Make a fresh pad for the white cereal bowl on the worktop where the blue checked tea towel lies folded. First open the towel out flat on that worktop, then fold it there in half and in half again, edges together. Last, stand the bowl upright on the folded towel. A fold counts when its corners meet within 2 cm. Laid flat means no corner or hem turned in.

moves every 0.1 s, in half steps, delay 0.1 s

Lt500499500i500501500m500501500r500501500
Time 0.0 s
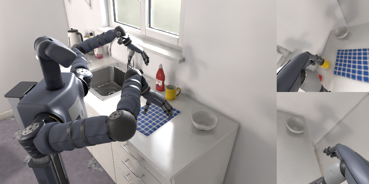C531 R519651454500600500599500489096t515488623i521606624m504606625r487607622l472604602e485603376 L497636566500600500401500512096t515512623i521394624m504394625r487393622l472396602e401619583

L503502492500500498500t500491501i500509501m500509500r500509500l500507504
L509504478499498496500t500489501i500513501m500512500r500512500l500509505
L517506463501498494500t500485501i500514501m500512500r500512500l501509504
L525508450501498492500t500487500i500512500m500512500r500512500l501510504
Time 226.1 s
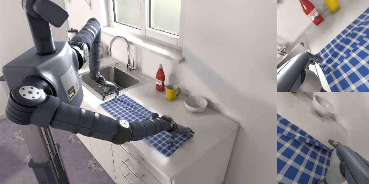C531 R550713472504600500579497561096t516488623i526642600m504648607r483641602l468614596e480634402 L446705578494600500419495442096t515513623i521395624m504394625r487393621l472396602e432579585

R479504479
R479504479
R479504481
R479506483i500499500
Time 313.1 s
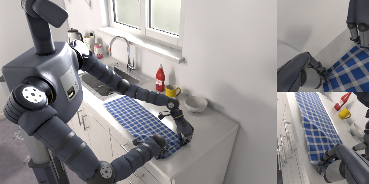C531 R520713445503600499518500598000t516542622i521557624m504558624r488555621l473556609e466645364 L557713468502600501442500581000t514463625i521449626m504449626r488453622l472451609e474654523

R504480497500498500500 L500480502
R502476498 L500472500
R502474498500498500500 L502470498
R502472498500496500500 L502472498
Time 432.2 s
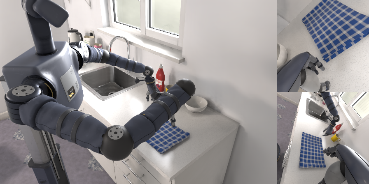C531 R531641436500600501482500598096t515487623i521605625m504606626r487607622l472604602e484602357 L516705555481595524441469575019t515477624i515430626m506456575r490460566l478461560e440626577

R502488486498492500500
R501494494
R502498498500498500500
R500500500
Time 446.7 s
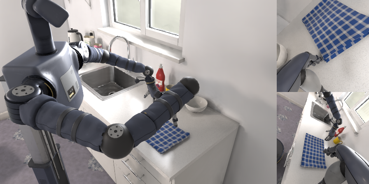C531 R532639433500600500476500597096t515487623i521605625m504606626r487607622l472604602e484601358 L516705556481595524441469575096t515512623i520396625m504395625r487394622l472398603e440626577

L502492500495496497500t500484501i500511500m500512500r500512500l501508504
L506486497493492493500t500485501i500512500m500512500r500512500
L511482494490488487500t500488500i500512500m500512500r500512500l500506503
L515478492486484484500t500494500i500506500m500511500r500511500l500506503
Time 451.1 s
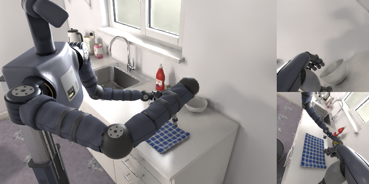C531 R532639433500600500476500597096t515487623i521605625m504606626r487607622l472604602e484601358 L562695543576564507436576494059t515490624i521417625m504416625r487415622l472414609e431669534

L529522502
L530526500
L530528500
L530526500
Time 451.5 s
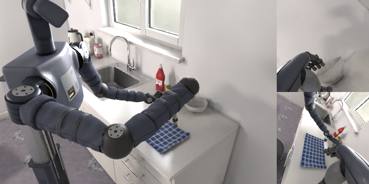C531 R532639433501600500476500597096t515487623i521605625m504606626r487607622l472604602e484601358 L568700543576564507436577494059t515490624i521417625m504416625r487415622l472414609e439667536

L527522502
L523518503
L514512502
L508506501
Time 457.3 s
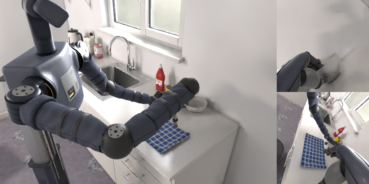C531 R532639433500600500476500597096t515487623i521605625m504606626r487607622l472604602e484601358 L575706544576565507436576494000t515460624i520444625m504446626r487438621l472426609e449663537

Lt504469484i500515494
L500496500m502511495r500502500
L500494500
hold
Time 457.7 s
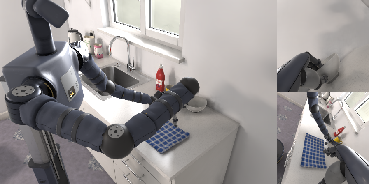C531 R532639433500600500476500597096t515487623i521605625m504606626r487607622l472604602e484601358 L575706544576565507435576494000t516460624i521444625m503447626r488440621l473428609e449663537

hold
L498496498
hold
hold
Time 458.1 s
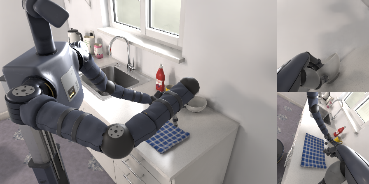C531 R532639433500600500476500597096t515487623i521605625m504606626r487607622l472604602e484601358 L575705544576565507435576494000t516460624i522444625m505447626r488440621l473428609e449663537

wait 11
L498492500
L498488500
L496484499t502469484r500503499l499502500
L495482497
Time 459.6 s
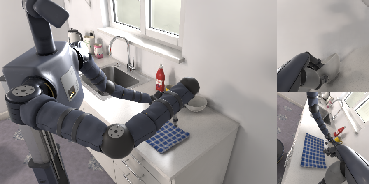C531 R532639433500600500476500597096t515487623i521605625m504606626r487607622l472604602e484601358 L575704544576565507435576494000t516460624i522444625m505447626r488440621l473428609e449663537

L494480499
L494478499501500496500
L493482497t501469484m500510495l500503500
L495484497
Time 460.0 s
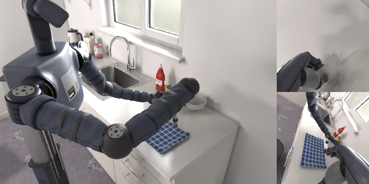C531 R532639433500600500476500597096t515487623i521605625m504606626r487607622l472604602e484601358 L574701544576565507436576495000t516460624i522444625m505447626r488440621l473429609e446664537

L497488496
L498492498
hold
L498496500
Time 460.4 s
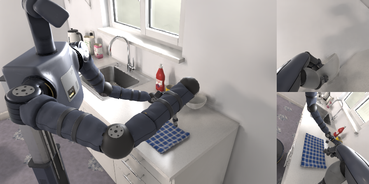C531 R532639433500600500476500597096t515487623i521605625m504606626r487607622l472604602e484601358 L573699543576564507436577495000t516460624i522444625m505448626r488441621l473430609e445665536

hold
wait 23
Lt500469484i498514494r500501500
hold
hold
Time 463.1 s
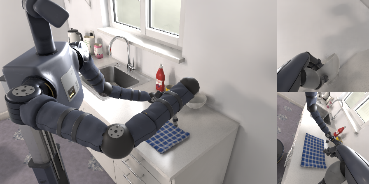C531 R532639433500600500476500597096t515487623i521605625m504606626r487607622l472604602e484601358 L573698544576564507436577495000t516460624i521444625m504448626r488441621l473430609e445665536

hold
hold
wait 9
L492494497500502498500
L483490492500504498500
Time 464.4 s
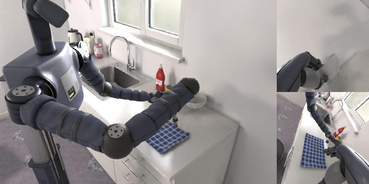C531 R532639433500600500476500597096t515487623i521605625m504606626r487607622l472604602e484601358 L573698543576564507436577495000t516460624i521444625m504448626r488441621l472430609e445665536

L472486488500510498500
L463482485502514498500
L457482484502516498500
L453486481500518498500
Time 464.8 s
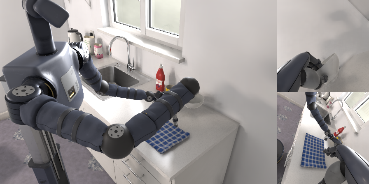C531 R532639433500600500476500597096t515487623i521605625m504606626r487607622l472604602e484601358 L567696540577564501436577500000t516460624i521444625m504447626r488441621l472430609e439664541

L453490481500520498500
L455492480500520498500
L459492482500520498500t499470484i499514495r500502500l501502499
L459494482500520500500
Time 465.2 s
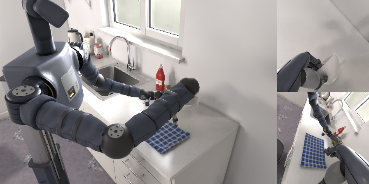C531 R532639433500600500476500597096t515487623i521605625m504606626r487607622l472604602e484601358 L557694536576564490437577509000t516460624i521444625m504447626r488441621l472430609e431659553

L457492484500520500500
L455492484500520498500
L457494484500520498500t500470485r500503499l500501500
L459496482500520498500
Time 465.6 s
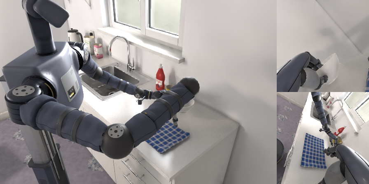C531 R532639433500600500476500597096t515487623i521605625m504606626r487607622l472604602e484601358 L547693531574564479439577519000t515460624i520443625m504447626r488441622l473431608e428650563

L461496481500518498500
L461498479500518500500
L461498479500520500500
L463496479498520498500
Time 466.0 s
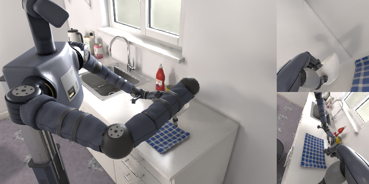C531 R532639433500600500476500597096t515487623i521605625m504606626r487607622l472604602e484601358 L539693527570565469442576528000t515460624i520443625m504448626r488442622l473431609e427642570

L463498481498520498500l499501500
L465498481500520498500
L465500483500520498500
L465502481500520498500
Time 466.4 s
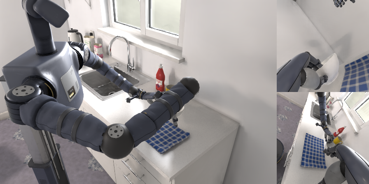C531 R532639433500600500476500597096t515487623i521605625m504606626r487607622l472604602e484601358 L530693522564564458447577536000t515460624i520443625m504448626r488442621l473431609e428636574

L465502481500518498500
L465500479500518500500t501470485l499502500
L464502477500520500500
L464506477498520498500
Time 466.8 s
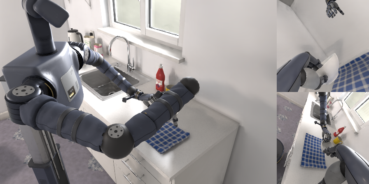C531 R532639433500600500476500597096t515487623i521605625m504606626r487607622l472604602e484601358 L523694517558565450452576543000t515460624i520443625m504448626r488442621l472431609e429632576

L463508479498518498500
L463510479500516498500
L469512480500514500500
L475516483500510500500
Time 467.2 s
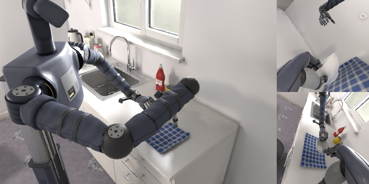C531 R532639433500600500476500597096t515487623i521605625m504606626r487607622l472604602e484601358 L514696512551564443459577549000t515460624i519443625m504448626r488442621l472431609e430631577

L484514490500506498500
L487510494
L493504497498502500500
hold
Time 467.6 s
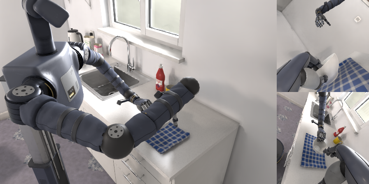C531 R532639433500600500476500597096t515487623i521605625m504606626r487607622l472604602e484601358 L511699510548564441460576551000t515460624i519443625m504448626r488442621l472431609e430632576

L500498500498500498500
hold
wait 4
L498500500
hold
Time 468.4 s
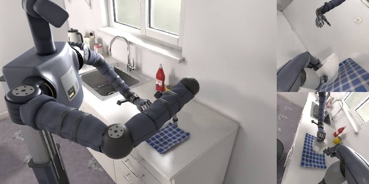C531 R532639433500600500476500597096t515487623i521605625m504606626r487607622l472604602e484601358 L511699510548564440460577550000t515460624i519443625m504448626r488442621l472431609e430633575

hold
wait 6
Ll498502500
hold
hold
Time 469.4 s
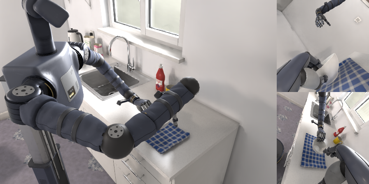C531 R532639433500600500476500597096t515487623i521605625m504606626r487607622l472604602e484601358 L511700510548564440460577550000t515460624i519443625m504448626r488443621l472432609e430633575

hold
hold
Ll499503500
hold
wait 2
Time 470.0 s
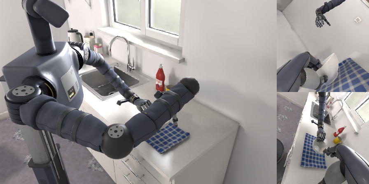C531 R532639433500600500476500597096t515487623i521605625m504606626r487607622l472604602e484601358 L511700510548564440460577550000t515460624i519443625m504448626r488443621l471433609e430633575

hold
Lt500471485l500503500
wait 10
L497500496504500497500
L495504493505500495500
L495504495505500493500
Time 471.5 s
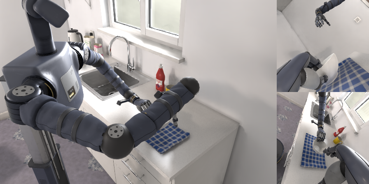C531 R532639433500600500476500597096t515487623i521605625m504606626r487607622l472604602e484601358 L511700510548565441461576551000t515460624i519443625m504448626r488443621l472434609e430633575

L495504497503500495500
L498504500
L500506500500500498500
L502504500
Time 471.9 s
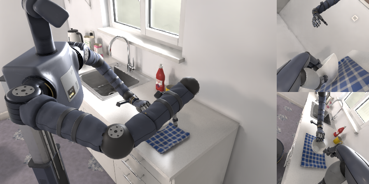C531 R532639433500600500476500597096t515487623i521605625m504606626r487607622l472604602e484601358 L510702509550565443462575554000t515460624i519443625m504448626r488443621l472434609e429634575

L500504500
L500504500
L498504500
hold
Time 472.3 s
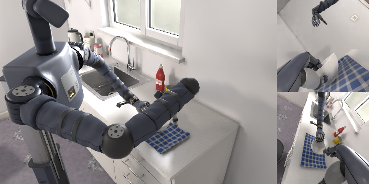C531 R532639433500600500476500597096t515487623i521605625m504606626r487607622l472604602e484601358 L511703509550565443463576554000t515460624i519443625m504448626r488443621l472434609e429635574

hold
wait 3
Lt499471486i501514495m500508496r499500500l500503499
hold
hold
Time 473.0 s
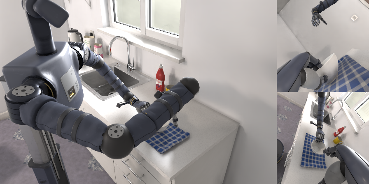C531 R532639433500600500476500597096t515487623i521605625m504606626r487607622l472604602e484601358 L510703509550565443463576554000t515460624i521443625m504448626r487443621l472434609e429635574

hold
Li499512496l499502500
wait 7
Li499513495r501501500
hold
hold
hold
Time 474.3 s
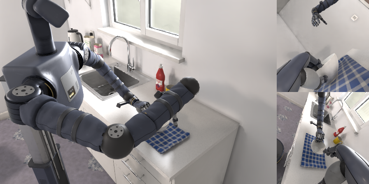C531 R532639433500600500476500597096t515487623i521605625m504606626r487607622l472604602e484601358 L510703509550565443463576554000t515460624i521444625m504448626r488443622l472433609e429635574

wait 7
Lr500502499l498503500
hold
hold
hold
hold
L498500500
hold
hold
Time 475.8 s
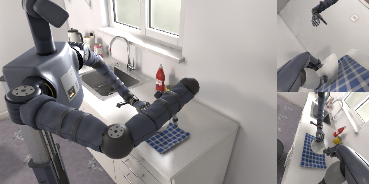C531 R532639433500600500476500597096t515487623i521605625m504606626r487607622l472604602e484601358 L510704509550565443463576554000t515460624i521444625m504448626r487443621l472434609e429635574

hold
L500500498500500500500t499474488i500512495m501507496r500501500l500503499
Lt499488495i500506498m501503498r500501500l500501500
Lt500501500i500499500m500499500r500499500l500499500
Lt500502500i500498500m500498500r500498500l499498500
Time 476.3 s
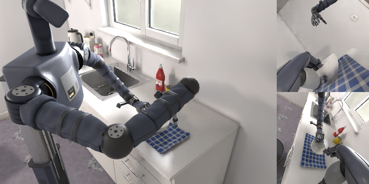C531 R532639433500600500476500597096t515487623i521605625m504606626r487607622l472604602e484601358 L510704509549566443462575554000t515461624i521444625m504448625r487443621l472434609e430635574

Lt500502500i500497500m499497500r500496500l499497500
Lt500502500i500497500m500496500r500495500l499496500
Lt500508500i500490500m500488500r500491500l500492500
Lt500519499i500483500m500480500r500485500l500485500
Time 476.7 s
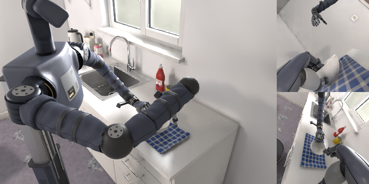C531 R532639433500600500476500597096t515487623i521605625m504606626r487607622l472604602e484601358 L510704509550565443463575554007t515465624i521440625m504445625r487440621l472430609e429635574

Lt500526499i500481500m500478500r500481500l501485500
Lt500516500i500488500r500489500l501492500
Lt500506500r500493500
Lr500498500l500503500
